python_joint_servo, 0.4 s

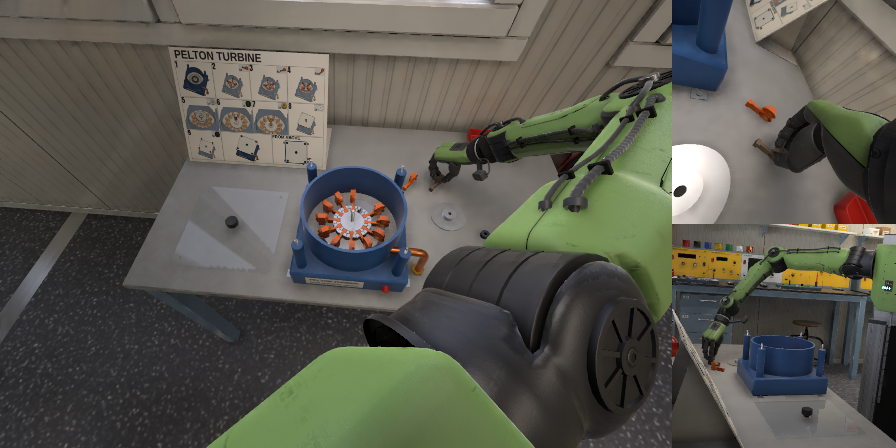R joints -53 92 73 16 82, 366 -614 32, 2 -12 -99, 99 14 0, 8, tips 14 35 125, 24 58 125, 6 58 125, -10 42 56. Torso joints 645. Base. Head -37 57. Camera 105 -42 646, 43 -33 -84, -61 -80 0
arm.servo_j([-0.917, 1.611, 1.274, 0.285, 1.423])
arm.gripper.move(0.008)
arm.move_thumb(0.014, 0.035, 0.125)
arm.move_index(0.024, 0.058, 0.125)
arm.move_middle(0.006, 0.058, 0.125)
arm.move_ring(-0.010, 0.042, 0.056)
torso.move(0.645)
base.move(0.000, 0.000, 0.000)
head.move(-0.651, 1.001)

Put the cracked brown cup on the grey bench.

arm.servo_j([-0.918, 1.608, 1.275, 0.285, 1.421])
arm.gripper.move(0.026)
arm.move_thumb(0.014, 0.025, 0.125)
arm.move_index(0.024, 0.067, 0.125)
arm.move_middle(0.006, 0.068, 0.125)
arm.move_ring(-0.010, 0.041, 0.059)
